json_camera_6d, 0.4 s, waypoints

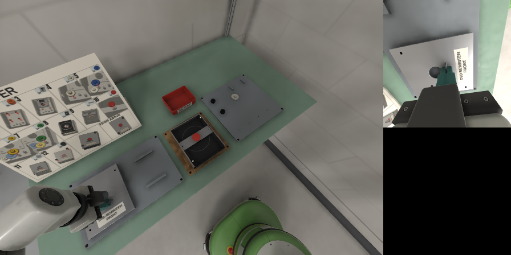R -286 251 449, 0 44 90, 55 75 -36, 3. Base. Head -34 64. Camera 541, 0 -44 -90
{"arm": {"position": [-0.286, 0.251, 0.449], "rotation": [0.832, -0.497, 0.245, 0.554, 0.750, -0.361], "gripper": 0.003}, "base": [0.000, 0.000, 0.000], "head": [-0.602, 1.119]}

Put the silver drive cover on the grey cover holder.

{"arm": {"position": [-0.286, 0.251, 0.449], "rotation": [0.831, -0.499, 0.246, 0.557, 0.748, -0.361], "gripper": 0.020}, "base": [0.000, 0.000, 0.000], "head": [-0.602, 1.119]}
